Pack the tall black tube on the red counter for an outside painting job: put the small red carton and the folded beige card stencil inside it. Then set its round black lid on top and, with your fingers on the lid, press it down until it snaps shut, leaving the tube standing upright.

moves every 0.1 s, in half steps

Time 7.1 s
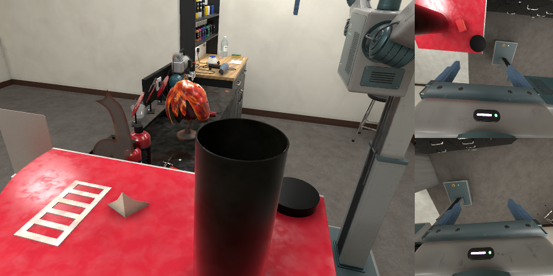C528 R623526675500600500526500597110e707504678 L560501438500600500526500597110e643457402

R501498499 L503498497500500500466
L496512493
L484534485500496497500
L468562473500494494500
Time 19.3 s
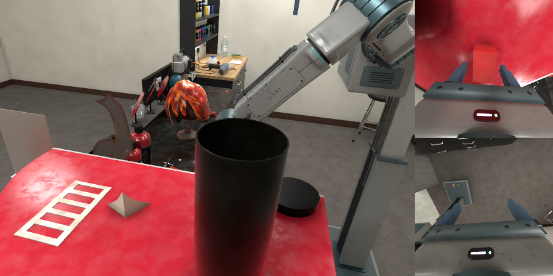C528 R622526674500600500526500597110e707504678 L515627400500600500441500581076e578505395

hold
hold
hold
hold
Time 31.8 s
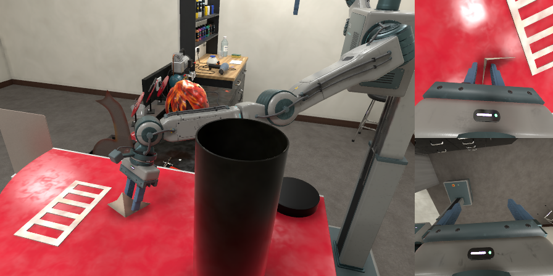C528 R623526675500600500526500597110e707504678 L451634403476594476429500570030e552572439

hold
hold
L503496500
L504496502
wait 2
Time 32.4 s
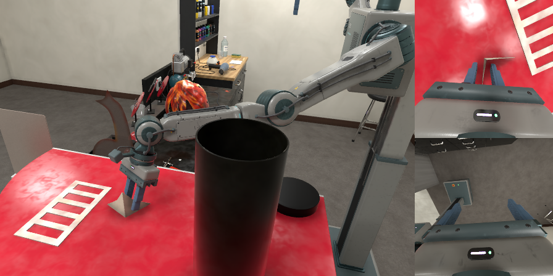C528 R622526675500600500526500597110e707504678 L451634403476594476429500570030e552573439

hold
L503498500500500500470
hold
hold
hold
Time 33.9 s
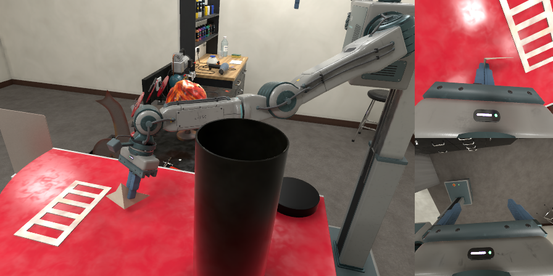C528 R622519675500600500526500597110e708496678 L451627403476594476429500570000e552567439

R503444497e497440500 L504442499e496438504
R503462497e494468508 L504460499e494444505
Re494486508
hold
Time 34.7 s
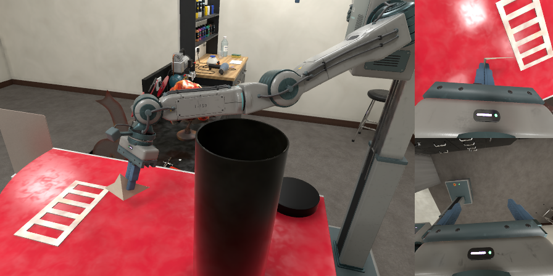C528 R622512675500600500526500597110e707490678 L451620403476594476429500570000e552558439

L505474485499506499500
L506450473499514499500
L508420458497524497500
L513398448497530497500
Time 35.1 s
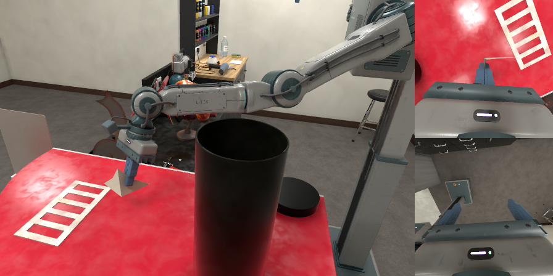C528 R622512675500600500526500597110e707490678 L452612399475594477435501576000e553558436

L518384442497534497500
L521378436497536497500
L525376435497536497500
L528374438496538498500
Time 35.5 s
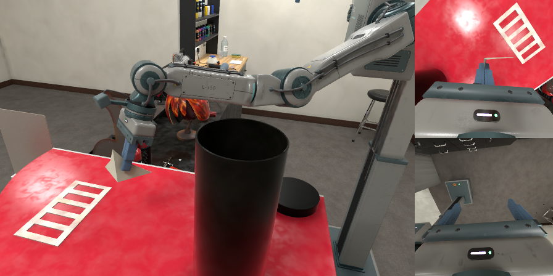C528 R623511674500600500526500597110e707490678 L454593389472594481451504587000e555554427

L530374441496538498500
L530374441496538498500
L533376441496536498500
L536378441496536501500
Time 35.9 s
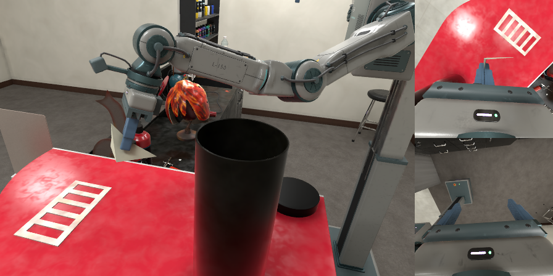C528 R622511674500600500526500597110e707490678 L459573379470594484470506595000e557548419

L542380444496538501500
L546380443496538501500
L552382444496538501500
L556386442496538501500
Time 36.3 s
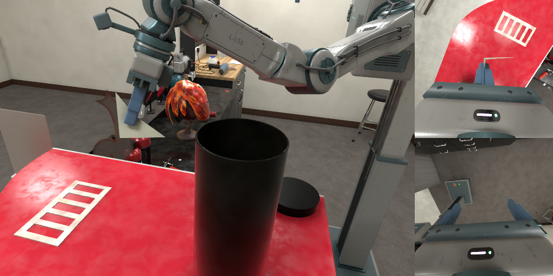C528 R622511674500600500526500597110e707490678 L466554370466593489491508599000e560540412

L566394442496540501500
L576402438496540501500
L589416434497540500500
L598430432499540499500
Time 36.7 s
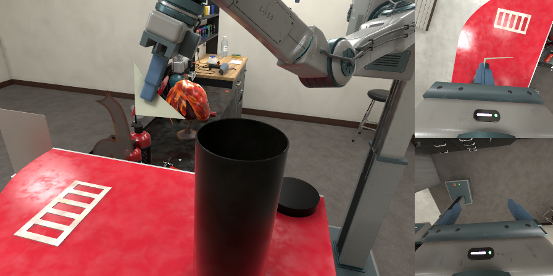C528 R622511674500600500526500597110e707490678 L478539360464593495513511599000e565533404

L607450431499540496500
L616466432499540493500
L621482435499540490500
L621494441501540489500
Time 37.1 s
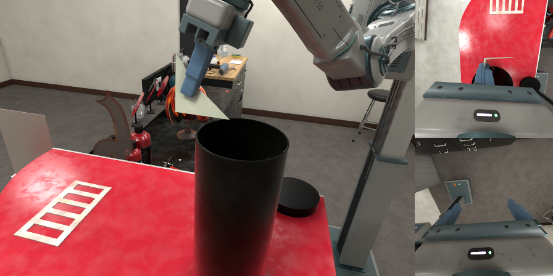C528 R623511674500600500526500597110e707489678 L493534351466594501532511594000e575531393

L596504458502534487500
L567512476502526490500
L536512492502514493500
L516508500
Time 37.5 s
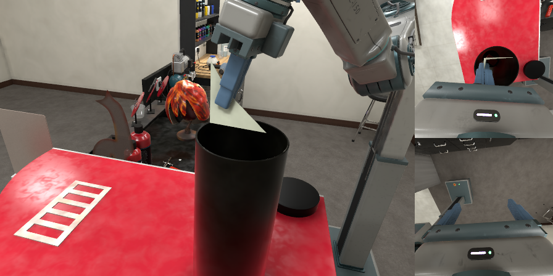C528 R623511674500600500526500597110e707489678 L506536345472596507548508587000e583530387

L507502502500502497500
L504498502
hold
hold
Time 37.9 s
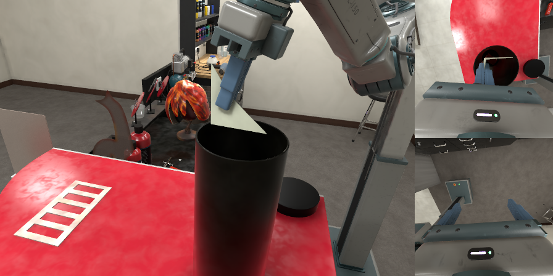C528 R622511674500600500526500597110e707489678 L506537345474596507549507587000e583530387

hold
L503524500
L500552500
L500582500
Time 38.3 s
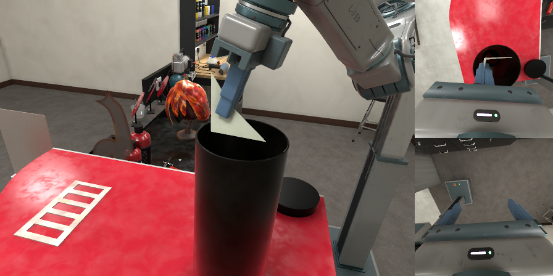C528 R622511674500600500526500597110e707489678 L506540345474596507549507587000e585531385

L500598497
L503606497
L504606499
L506596500
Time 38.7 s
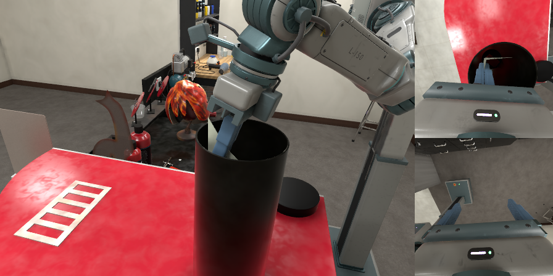C528 R622511674500600500526500597110e707489678 L506559344474596507549507587000e594536381

L504582502
L504554502
hold
hold
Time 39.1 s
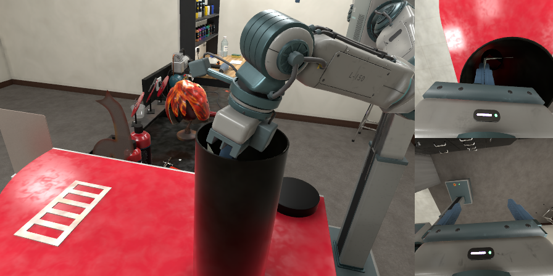C528 R622511674500600500526500597110e707489678 L506568344474596507549507587000e599537379

hold
hold
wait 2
L504498502499500501514
L504498502499500501512
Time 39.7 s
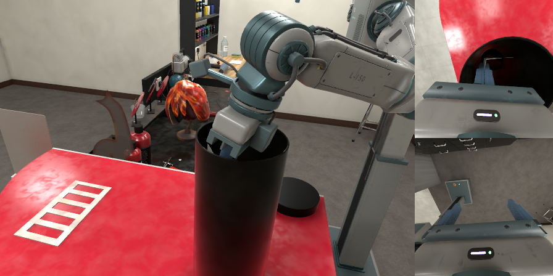C528 R622511674500600500526500597110e707489678 L506568344473596507549507587000e599537379

hold
hold
L503496500
hold
